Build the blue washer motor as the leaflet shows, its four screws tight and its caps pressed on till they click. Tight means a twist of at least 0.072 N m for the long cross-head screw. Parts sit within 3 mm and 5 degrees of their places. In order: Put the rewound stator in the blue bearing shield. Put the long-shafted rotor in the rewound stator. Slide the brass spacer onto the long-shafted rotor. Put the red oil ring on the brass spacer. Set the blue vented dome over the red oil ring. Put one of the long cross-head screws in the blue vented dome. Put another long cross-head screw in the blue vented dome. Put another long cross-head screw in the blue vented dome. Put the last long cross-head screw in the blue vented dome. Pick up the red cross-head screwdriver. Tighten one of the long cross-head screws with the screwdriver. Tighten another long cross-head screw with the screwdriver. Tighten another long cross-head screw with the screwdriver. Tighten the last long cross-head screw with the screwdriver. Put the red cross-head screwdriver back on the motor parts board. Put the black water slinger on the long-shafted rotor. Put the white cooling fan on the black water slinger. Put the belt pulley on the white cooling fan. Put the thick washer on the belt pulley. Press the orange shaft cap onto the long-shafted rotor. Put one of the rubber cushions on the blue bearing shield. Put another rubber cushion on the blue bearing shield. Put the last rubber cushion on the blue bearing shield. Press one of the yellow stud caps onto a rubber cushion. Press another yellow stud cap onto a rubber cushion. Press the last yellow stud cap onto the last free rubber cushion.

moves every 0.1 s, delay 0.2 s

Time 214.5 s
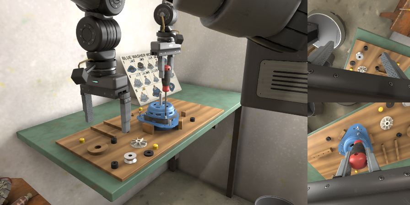C518 R509545465500600501425501434031e552436491 L469557381500600500416500554110e453466327

R500502500
hold
R500502500499513500500
R501503500500535501500e498514515
R501503500500553501500
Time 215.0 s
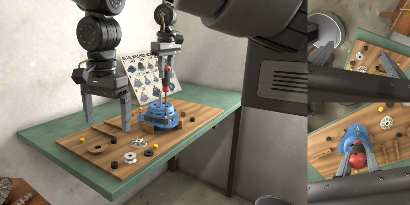C518 R509545464500600502417501444031e552436490 L469557381500600500416500554110e453466327

R500503501499560500500
R500503501499562500500
R500502500499561501500
R500502500500561501500e499509507
R500502500500561500500
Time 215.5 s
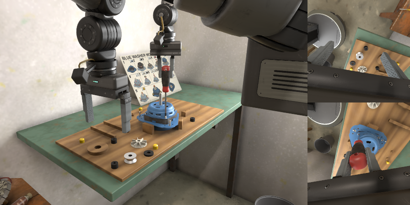C518 R509545464501600501406500533031e551443497 L469557381500600500416500554110e453466327

R500502500500562500500
R500502501500561501500e500509508
R500502501500561501500
R500502501500561501500
R500502500500561500500e500510508
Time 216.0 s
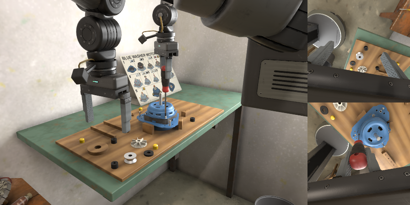C518 R509545464502600500482500598031e551447500 L469557381500600500416500554110e453466327

R500502501500561500500
R500502500500561500500
R500502500500561500500e500509506
R500502501500560500500
R500502501500561500500e501503503
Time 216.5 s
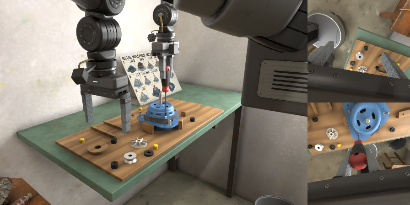C518 R509545464501600499583500555031e551452503 L469557381500600500416500554110e453466327

R500502501500561500500
R500502500500561500500e500505504
R501502500500561500500
R500502501500561500500
R500502501499560500500e499507503
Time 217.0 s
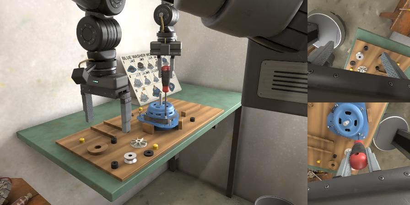C518 R509545464499600499593501464031e551454505 L469557381500600500416500554110e453466327

R500502501499561500500
R501502500500561500500e498505501
R500502500500562500500e498503500
R500502500500548500500
R500502500499526500500
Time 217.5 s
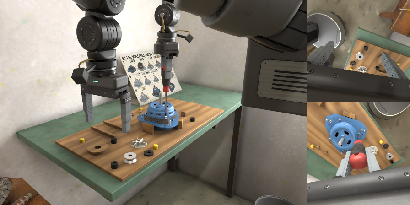C518 R509545464498600500514501401031e551456506 L469557381500600500416500554110e453466327

hold
hold
hold
R500499500
R500497500500496500500
R500497500500475500500e502493498
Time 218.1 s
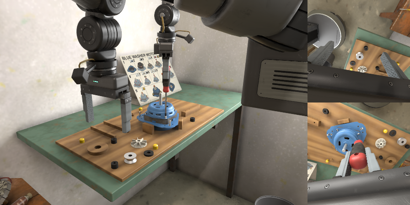C518 R509545464498600501491500400031e550457506 L469557381500600500416500554110e453466327

R500498500500452500500
R501499500500439500500
R500499500500437500500e502492497
R500500500500437500500
R500500500500436500500
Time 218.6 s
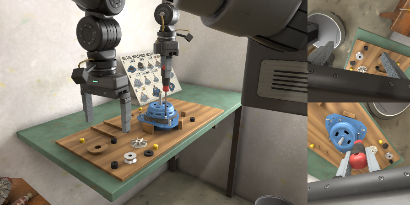C518 R509545465499600499563500423031e551454506 L469557381500600500416500554110e453466327

R500500500500437500500e501491494
R500499500501436500500
R501499500501436500500
R501499500500436500500
R500500500500436500500e500491494
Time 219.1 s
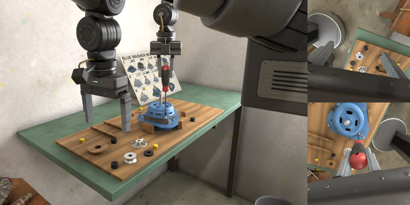C518 R509545465500600499597500523031e552449503 L469557381500600500416500554110e453466327

R500500500500437500500
R500499500500436500500
R501500500500436500500e501490492
R500499500500436500500
R501499500500436500500
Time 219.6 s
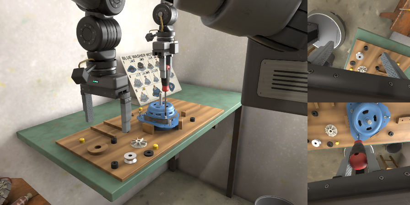C518 R509545465501600500533500595031e552445499 L469557381500600500416500554110e453466327

R500499500500436500500e500490491
R500500500500436500500
R500500500500436500500
R500500500500436500500e501491492
R500499501500437500500
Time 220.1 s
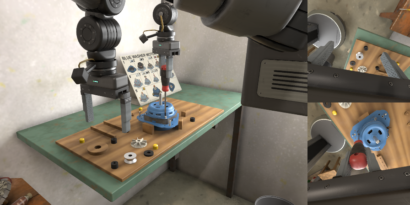C518 R509545465501600501429500570031e552441495 L469557381500600500416500554110e453466327

R500500500500441500500
R500502500500461500500e500503502
R500504500500488500500
R500504500499522500500
R500503500500548500500
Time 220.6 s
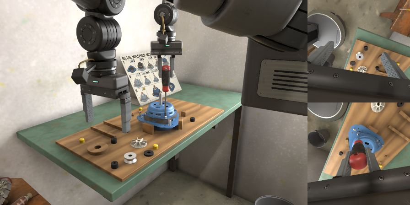C518 R509545465500600502401500488031e552439494 L469557381500600500416500554110e453466327

R500503500500562500500
R500502500500564500500
R500502500500565501500
R500502500500565501500
R500502501500565501500e500509509
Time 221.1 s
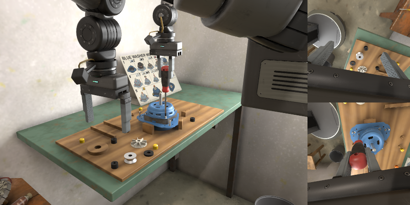C518 R509545464502600501426500568031e551444498 L469557381500600500416500554110e453466327

R500502501500565501500
R500502501500565500500
R500502500500565500500e500510507
R500502501500565500500
R500502500500565500500
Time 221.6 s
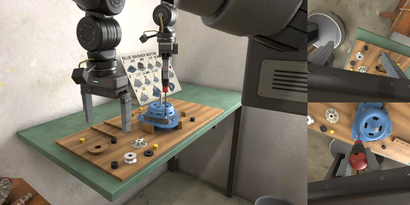C518 R509545464501600499539500592031e551449502 L469557381500600500416500554110e453466327

R500502500500564500500e500509506
R500502500500565500500
R500502500500565500500e500503503
R500502500500565500500
R500502501500566500500
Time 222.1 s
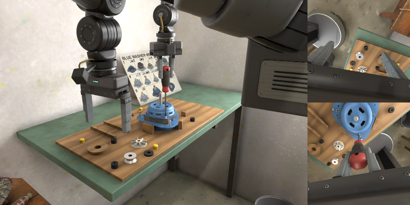C518 R509545464500600499600500505031e551453504 L469557381500600500416500554110e453466327

R500502501500565500500e499508504
R500502501500564500500
R501502500500564500500
R501502500500565500500e498508502
R500502501499561500500e499502499
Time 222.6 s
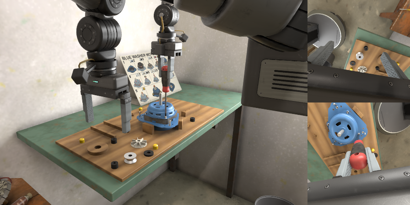C518 R509546464499600500547501412031e551456506 L469557381500600500416500554110e453466327

R500502501499540500500
hold
hold
R500502500500501500500
hold
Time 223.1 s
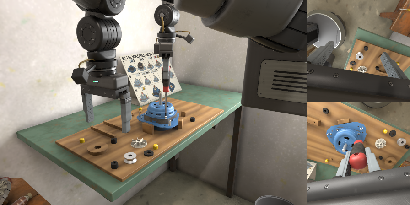C518 R509546465498600500492500400031e551456506 L469557381500600500416500554110e453466327

hold
R500499500
R500497500500496500500
R500497500500475500500
R500498500500452500500e502492497
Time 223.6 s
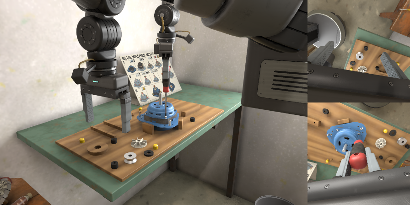C518 R509545465498600500493500400031e551456506 L469557381500600500416500554110e453466327

R500499499500440500500
R501499499500437500500
R501500499500436500500e501492496
R500500501500436500500
R500500500500436500500
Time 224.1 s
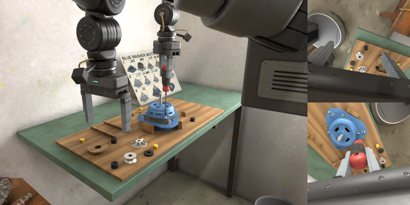C518 R509545464499600499579500438031e552453505 L469557381500600500416500554110e453466327

R500500500500436500500e500491493
R500499500501436500500
R500499500501437500500
R501499500500436500500
R501500500499436500500e501491493
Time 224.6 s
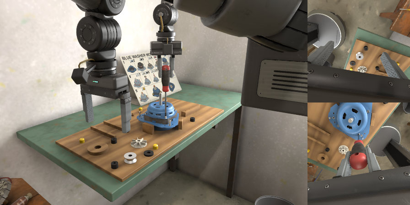C518 R509545464501600499590500544031e551448501 L469557381500600500416500554110e453466327

R501500500500436500500
R500500500500436500500
R500499500500436500500e500490492
R500499500500437500500
R500499500500436500500
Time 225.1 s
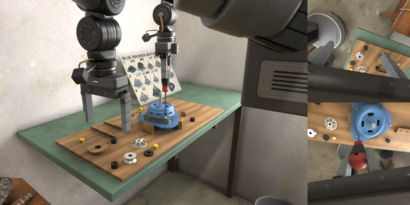C518 R509545464502600500499500600031e551444498 L469557381500600500416500554110e453466327

R500500500500436500500e501491491
R500500500500436500500
R500499500500436500500
R500499500500436500500
R501500501500439500500e501499501
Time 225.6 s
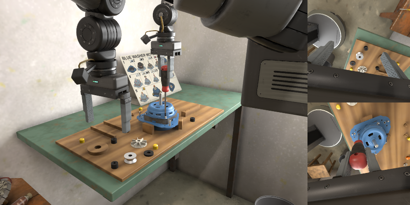C518 R509545464501600501415500553031e552440494 L469557381500600500416500554110e453466327

R500502500500461500500
R500504500500488500500
R500504500500522500500
R500503500499548500500
R500502500499562500500
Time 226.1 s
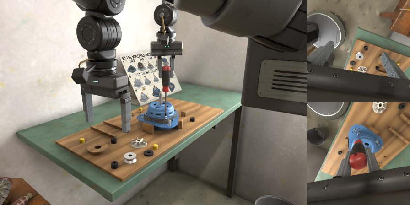C518 R509546464500600502400500499031e551440494 L469557381500600500416500554110e453466327

R500502500499564501500e499510509
R500502500500564501500
R500502500500565501500
R500502500500565500500
R499502501500565500500e500510508
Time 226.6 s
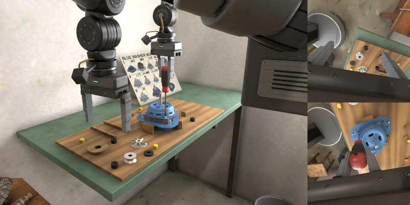C518 R510546464501600501453500588031e551445498 L469557381500600500416500554110e453466327

R500502501500565500500
R500502501500566501500
R500502500500565501500e500509507
R500502500500565500500
R500502500500565500500
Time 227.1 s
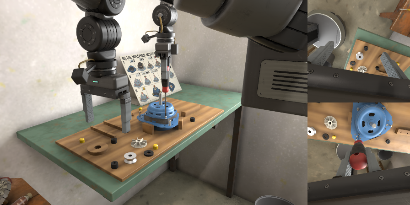C518 R509546464501600499550500587031e551450502 L469557381500600500416500554110e453466327

R500502500500565500500
R500502501500564500500e500504503
R500502501500565500500
R500502501500565500500e500504502
R500502500500565500500
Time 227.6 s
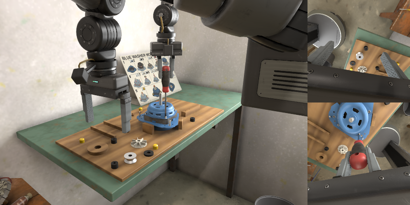C518 R509546464499600499598500482031e551453505 L469557381500600500416500554110e453466327

R500502501500565500500
R500502501500564500500e498508503
R500502501499565500500
R501502500500561500500
R501502500500540500500
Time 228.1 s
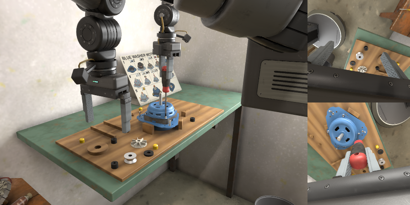C518 R509546464499600500537500407031e551456506 L469557381500600500416500554110e453466327

Re499501500
R500502500499504500500
hold
hold
R500499500
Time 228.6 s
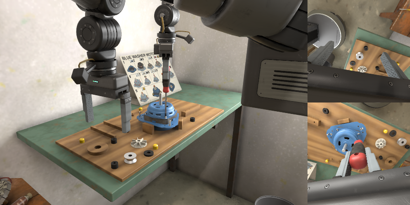C518 R509546465498600500491500400031e550457506 L469557381500600500416500554110e453466327

R500497500500496500500
R500497500500475500500
R500498499500452500500e502493498
R501499500500439500500
R501499500500437500500
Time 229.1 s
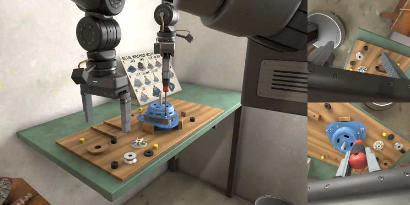C518 R509545464499600500524500403031e551456506 L469557381500600500416500554110e453466327

R500500500500437500500e501492496
R500500500500437500500
R500499500501437500500
R500499500500436500500e501491494
R500500500500436500500
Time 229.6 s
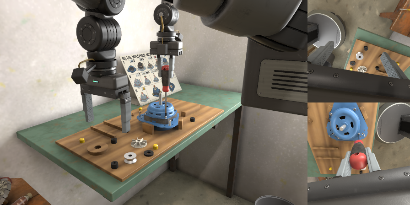C518 R509545464500600499599500490031e552452504 L469557381500600500416500554110e453466327

R501500500500437500500
R501499500500436501500e500491493
R500499500500436500500
R500500500500436500500
R500500500500436500500e500490492
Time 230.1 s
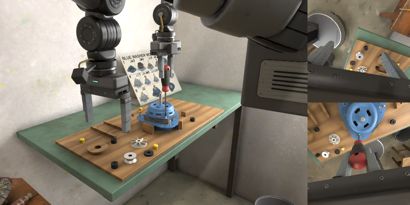C518 R509545465501600499562500578031e552448501 L469557381500600500416500554110e453466327

R501500500500436500500
R501499500500436500500
R500499500500437500500e500491491
R500499500500437500500
R500499500500436500500
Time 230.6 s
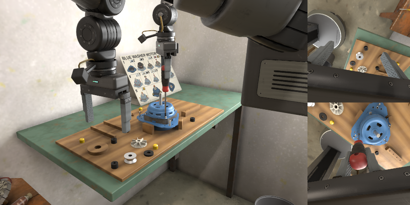C518 R509545464502600500456500590031e551443497 L469557381500600500416500554110e453466327

R500500500500436500500e501491492
R500500501500436500500
R500500500500441500500
R500502500500461500500
R500504500500487500500
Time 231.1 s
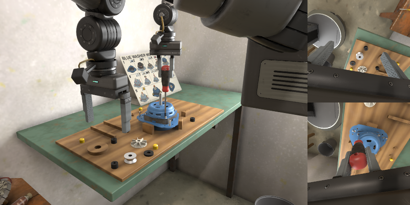C518 R509545465500600502400500502031e552439493 L469557381500600500416500554110e453466327

R500503500500521500500e498503501
R500503500500548500500
R500502500500562500500
R500502500500565501500e499509509
R500502501500565501500
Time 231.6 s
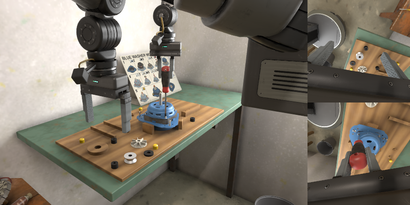C518 R509546464502600502413500550031e551441494 L469557381500600500416500554110e453466327

R500502501500564501500
R500502500500565501500e500510509
R500502500500565501500
R500502501500565500500
R499502501500565500500e500511509
